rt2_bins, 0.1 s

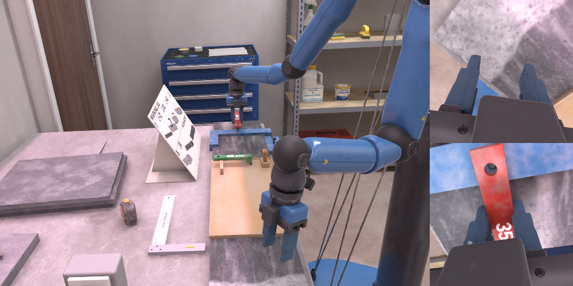R 394 -619 68, 0 1 -100, 100 -10 0, 27. L 453 369 143, 11 4 -99, 47 -88 1, 48. Base. Camera 625 995 689, -7 -91 -41, -99 9 -5

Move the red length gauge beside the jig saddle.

0 128 128 126 128 128 128 255 128 128 128 128 128 128 125 128 128 128
